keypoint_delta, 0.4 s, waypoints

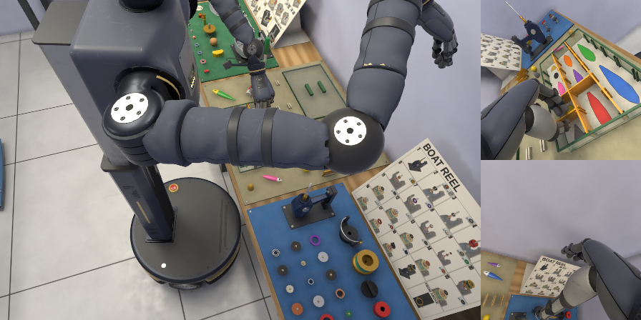R 370 459 553, 0 100 0, 100 0 -1, 96, tips 15 -12 123, 21 106 124, 4 106 125, -13 107 122, -28 104 102. L 93 954 821, 6 100 -5, -29 6 95, 12, tips 15 -33 124, 24 -60 125, 6 -60 125, -10 -41 64, -22 -39 59. Base. Camera 1764, 2 85 53, 100 -3 0

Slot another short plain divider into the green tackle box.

R500500500 L545459451499500500496502508t500500500i500500500m500500500r500501502l500500500 B500500500
